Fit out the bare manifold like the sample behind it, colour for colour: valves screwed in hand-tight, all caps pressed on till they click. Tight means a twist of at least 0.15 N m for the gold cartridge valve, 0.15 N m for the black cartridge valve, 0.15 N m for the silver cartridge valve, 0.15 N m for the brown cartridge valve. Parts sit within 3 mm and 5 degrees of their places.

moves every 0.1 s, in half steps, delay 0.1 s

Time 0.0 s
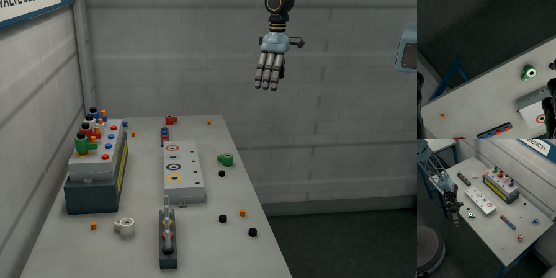C523 R565597615500600500455500411152t500408676i530590678m500590678r470590678e604423584

hold
B501500498
B502500492
B504500483
B506500473
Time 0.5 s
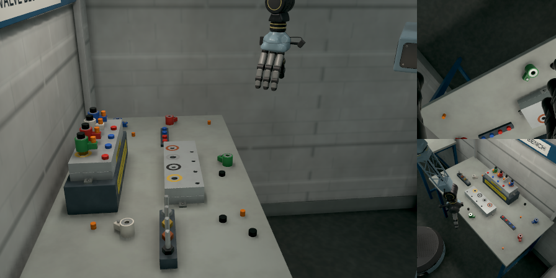C523 R566597617500600500454500411152t500408676i530590678m500590678r470590678e604423585

R502500503 B508500465
B510500457
B513499450
B514499443
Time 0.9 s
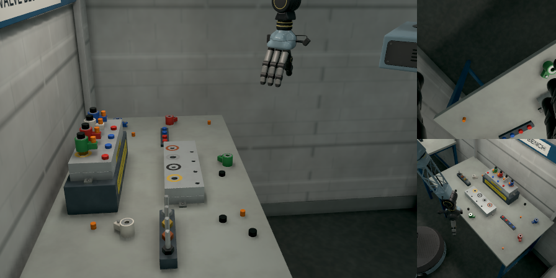C523 R575597630500600500444500417152t500408676i530590678m500590678r470590678e609423593

B515499438
R503500500 B517499433
B518499428
B518499424
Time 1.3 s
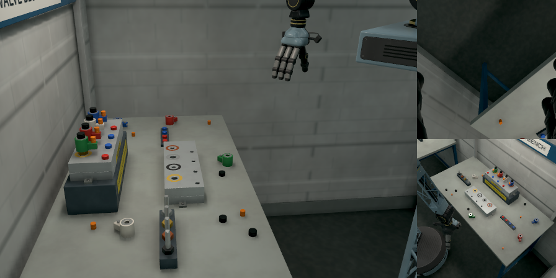C523 R594597651500600500430500429152t500408676i530590678m500590678r470590678e619423608

B519499421
B520498420
B520498419
B520498420
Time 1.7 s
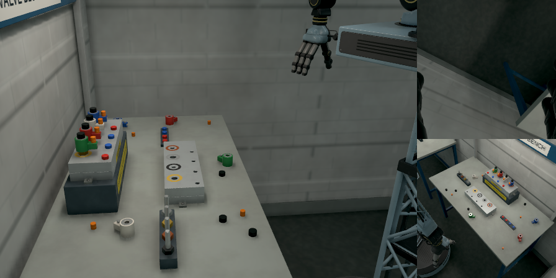C523 R621597671500600500415500447152t500408676i530590678m500590678r470590678e636423623

B519498422
B518499425
B518499428
B517499431
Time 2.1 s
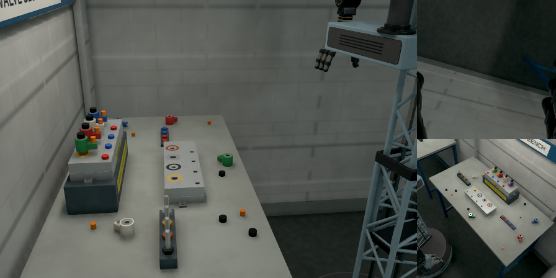C523 R652597684500600500406500467152t500408676i530590678m500590678r470590678e656423634

B516499436
B514499443
B512499450
B510499457
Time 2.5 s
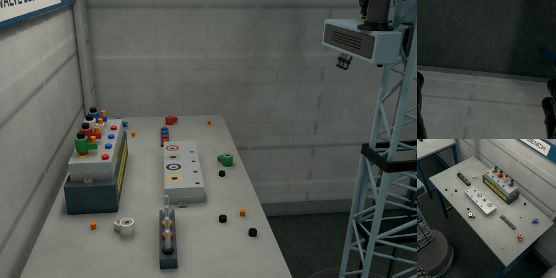C523 R678597689500600500401500485152t500408676i530590678m500590678r470590678e673423639

R498500500 B509499465
B507499473
B504499481
R498498500 B502500490
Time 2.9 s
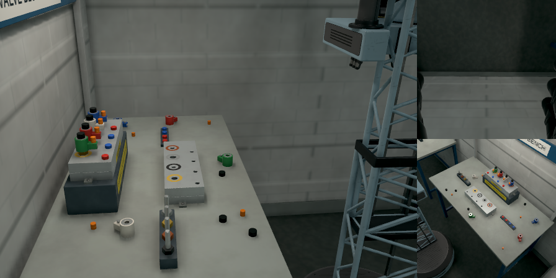C523 R692597690500600500400500494152t500408676i530590678m500590678r470590678e684423641

R496498498 B502500499
B503500507
B505500515
B509500523
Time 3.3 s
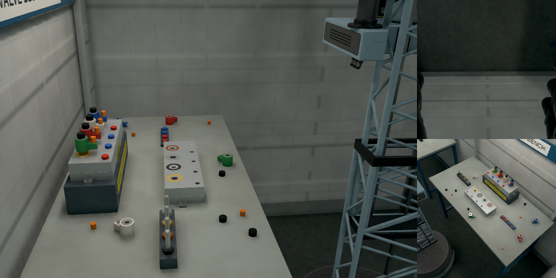C523 R691597691500600500400500494152t500408676i530590678m500590678r470590678e684423642

B512500530
R498500502 B515500538
B517500545
B520501551
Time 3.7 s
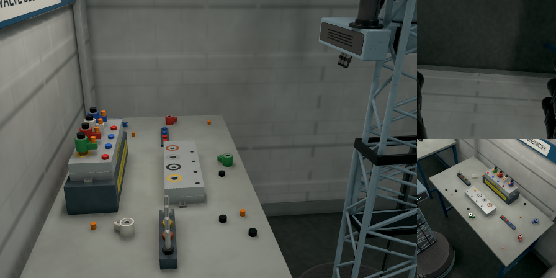C523 R677597699500600500401500485152t500408676i530590678m500590678r470590678e676423648

R498500502 B522501557
B525501562
B527501567
B528502573
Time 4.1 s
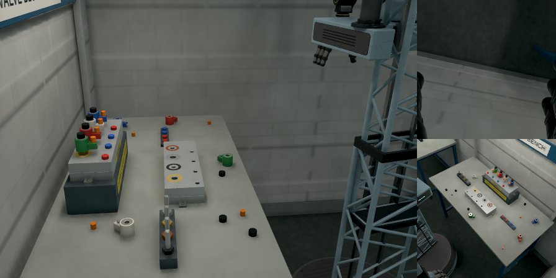C523 R649597710500600500405500469152t500408676i530590678m500590678r470590678e658423659

R498500499 B530502578
B531502579
B532502581
B533503584
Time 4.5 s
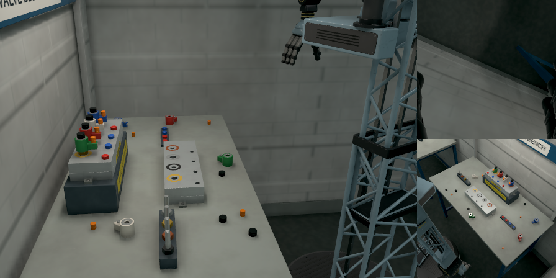C523 R611597716500600500414500449152t500408676i530590678m500590678r470590678e631423668

B534503585
B533503583
B533503582
B533503581
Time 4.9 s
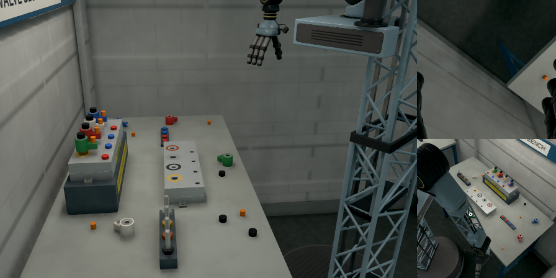C523 R568597713500600500429500430152t500408676i530590678m500590678r470590678e599423672

B532503579
R499500499 B531503576
B529503572
B528502567
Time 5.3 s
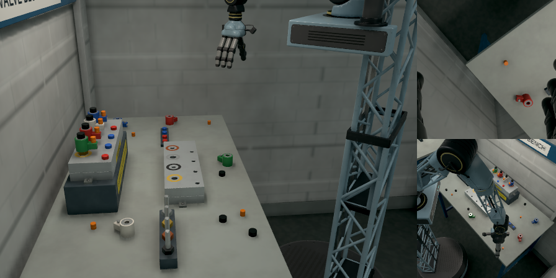C523 R528597701500600500447500415152t500408676i530590678m500590678r470590678e568423668

B526502562
B524502559
B522502554
R502498499 B519502547
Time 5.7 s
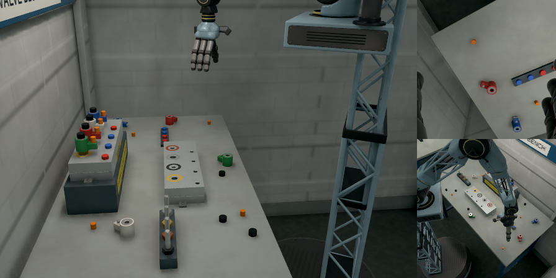C523 R500597685500600500463500407152t500408676i530590678m500590678r470590678e544423659

R503500501 B517501540
R503500503 B514501533
B511501527
B508501521
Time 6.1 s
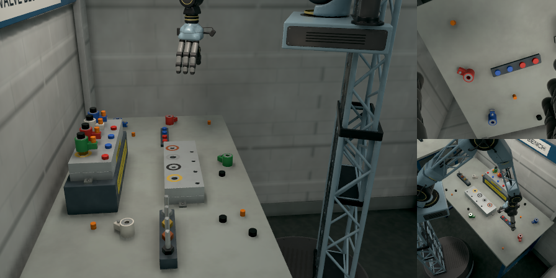C523 R484597673500600500474500403152t500408676i530590678m500590678r470590678e530423651

B505501513
R502500501 B502501506
R503500503
hold
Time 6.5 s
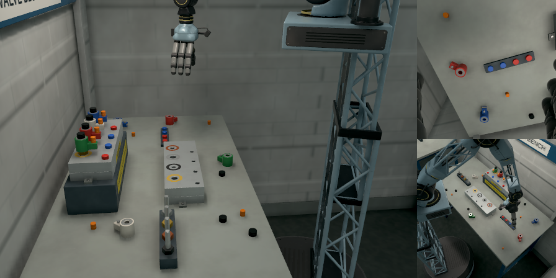C523 R480597670500600500477500403152t500408676i530590678m500590678r470590678e525423649

hold
hold
hold
hold
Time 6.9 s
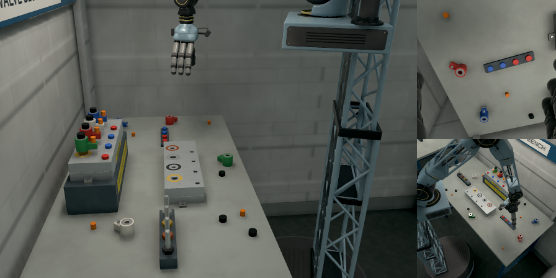C523 R480597670500600500477500403152t500408676i530590678m500590678r470590678e525423649

B500500500
R500498500e506502498
Re509504496
Re514506492
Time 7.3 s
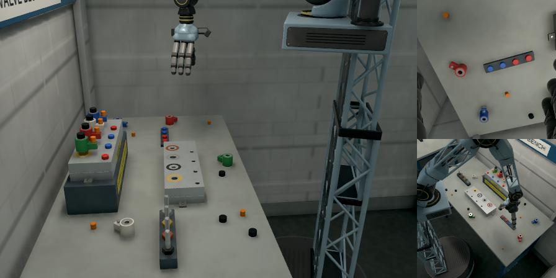C523 R480597670500600500477500403152t500408676i530590678m500590678r470590678e526423649

Re518508491
Re522512490
Re524514488
R500498500e526514487
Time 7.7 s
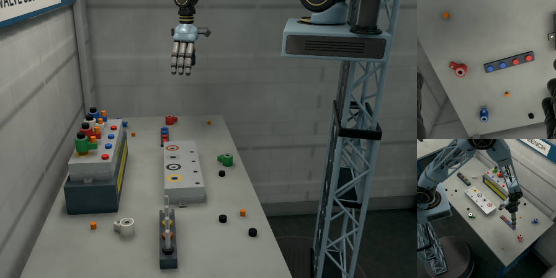C523 R480597670500600500477500403152t500408676i530590678m500590678r470590678e529425647

Re526516487
Re526518487
Re526520487
R500500500e525518485
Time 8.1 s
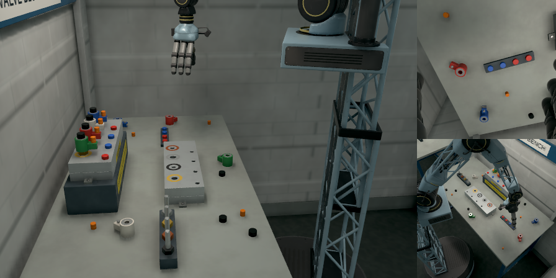C523 R480597670500600500477500403152t500408676i530590678m500590678r470590678e534428644

Re522518488
Re518516489
R500502500e514514492
Re511512495
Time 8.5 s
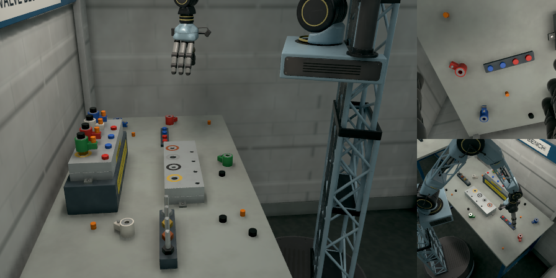C523 R480597670500600500477500403152t500408676i530590678m500590678r470590678e539432641

hold
hold
hold
hold
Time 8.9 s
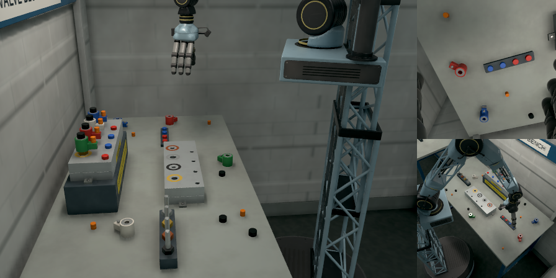C523 R480597670500600500477500403152t500408676i530590678m500590678r470590678e541433640

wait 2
Ri500504499r500504499
Ri500514494r500514494
Ri500522488r500522488
Ri500522487r500522487
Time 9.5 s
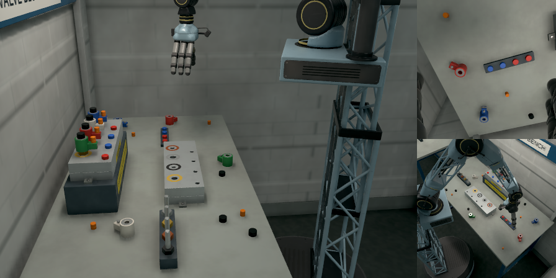C523 R480597670500600500477500403152t500408676i530598675m500590678r470598675e541433641

Ri500516489r500516489
Ri500513490r500513490
Ri500509492r500509492
Ri500507494r500507494
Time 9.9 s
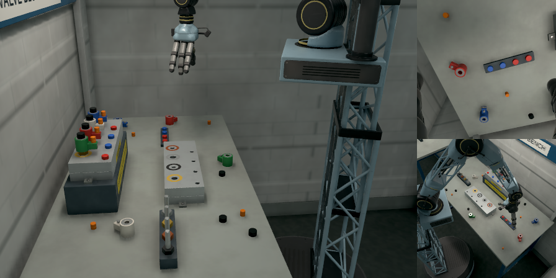C523 R480597670500600500477500403152t500407676i530619661m500590678r470619661e541433641

Rt500501500
R499502490500498500500t500504500m500496500
R499506473500494500500t500507500m500493500
R499510449500488500500t500510500m500490500
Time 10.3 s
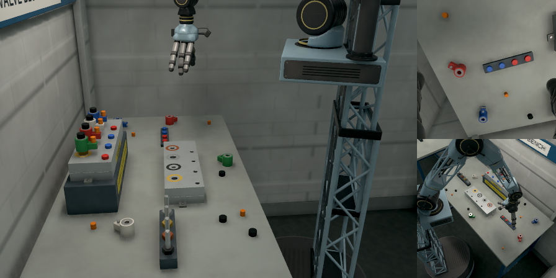C523 R480597668500600500478500402152t500410676i530625657m500588678r470625657e541433640

R497514424500482500500t500511500m500490500
R496518400500474500500t500510499m500489499
R496524381500468500500t500508499m500489499
R495528371500464500500t500506500m500490500
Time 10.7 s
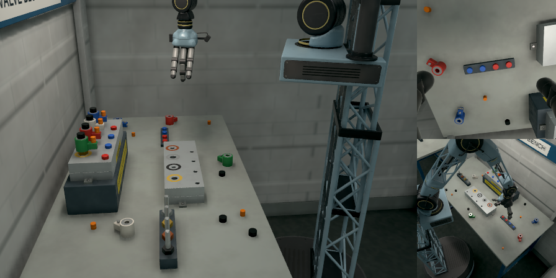C523 R480600651500600500493500400128t500422676i530625657m500574678r470625657e538432635

R494530365500464500500t500506500m500490500
R493530361500464500500t500507500m500489500
R494526359498464501500t500508500m500488500
R496524360498464501500t500508500m500488500e467510430
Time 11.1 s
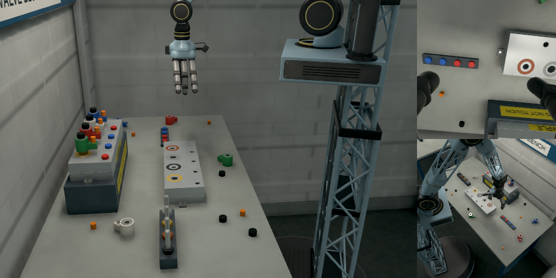C523 R478607622500600501520501402109t500429676i530625657m500561678r470625657e531434624

R497522364498464501500t500508500m500489500
R497526362500464500500t500509500m500489500
R495528363500464500500t500509500m500488500
R495528363498464501500t500509500m500488500
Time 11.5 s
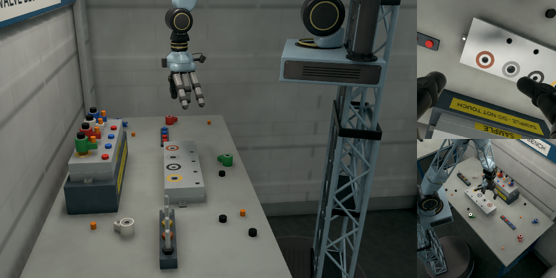C523 R477612593500600501545501411087t500438676i530625657m500548678r470625657e524436608

R495528365498464501500t500509500m500488500
R496524367498464501500t500509500m500488500
R497522364498464501500t500509500m500488500
R495522365498464501500t500510500m500488500e481528418
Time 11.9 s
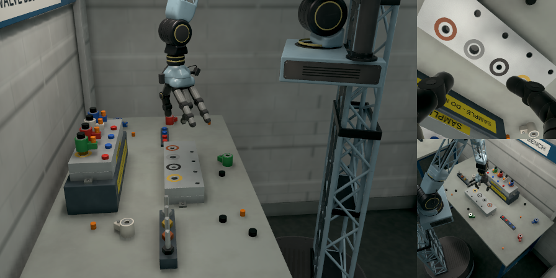C523 R476618565500600500567500426063t500448676i530625657m500534678r470625657e517442592

R498524366500464500500t500511500m500495500e481534418
R496526367500464500500t500512500m500495500e480538423
R494526365498464501500t500512500
R496528367498464501500t500513500
